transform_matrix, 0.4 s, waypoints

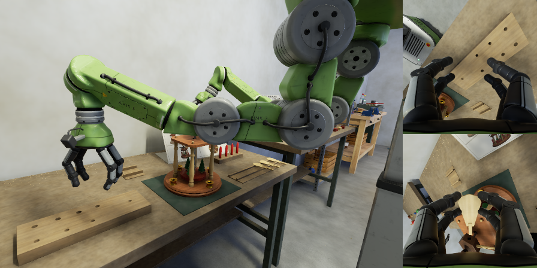R 624 29 1007, 27 46 -85, -44 -72 -53, 29, tips 19 -23 146, 18 22 146, -18 24 146, -18 -25 147. L 431 505 920, 0 -1 -100, 74 67 0, 63, tips 19 39 146, 18 -39 147, -18 -39 147, -18 38 146. Base. Camera -91 635 1160, 71 -67 -22, -68 -74 5
right matrix: 0.856 -0.444 0.265 0.624 -0.517 -0.724 0.456 0.029 -0.010 -0.527 -0.850 1.007; gripper: 0.029; thumb: 0.019 -0.023 0.146; index: 0.018 0.022 0.146; middle: -0.018 0.024 0.146; ring: -0.018 -0.025 0.147
left matrix: -0.675 0.738 -0.002 0.431 0.738 0.675 -0.005 0.505 -0.002 -0.005 -1.000 0.920; gripper: 0.063; thumb: 0.019 0.039 0.146; index: 0.018 -0.039 0.147; middle: -0.018 -0.039 0.147; ring: -0.018 0.038 0.146
base: 0.000 0.000 0.000

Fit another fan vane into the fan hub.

right matrix: 0.853 -0.444 0.275 0.614 -0.522 -0.719 0.458 0.037 -0.006 -0.534 -0.845 1.009; gripper: 0.015; thumb: 0.018 -0.018 0.144; index: 0.018 0.013 0.143; middle: -0.018 0.014 0.144; ring: -0.018 -0.014 0.144
left matrix: -0.675 0.737 0.000 0.431 0.737 0.675 -0.003 0.504 -0.002 -0.001 -1.000 0.920; gripper: 0.062; ring: -0.018 0.039 0.146
